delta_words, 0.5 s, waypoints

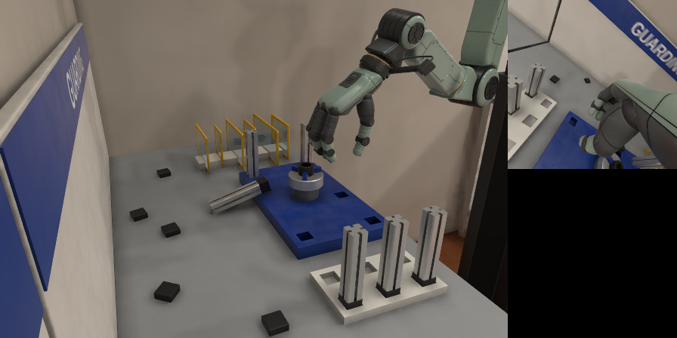R 175 308 772, -1 100 1, -94 0 -33, 46, tips 19 23 148, 27 88 150, 5 89 150, -16 89 146. Base. Camera 532, -1 41 91, 100 4 0

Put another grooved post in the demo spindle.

R right 123 down 8 near 158 tipaway 0 close 1t500500500i500500500m500500500r500500500 B500500500
